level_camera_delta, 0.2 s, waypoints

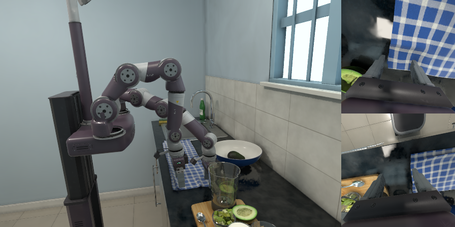R 13 522 862, 7 100 1, -14 0 99, 75. L 164 600 959, 0 100 3, -14 -3 99, 69. Camera 1513, -1 24 97, 100 6 0

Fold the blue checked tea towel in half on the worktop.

R500500500500500500500 L499502503500500500494
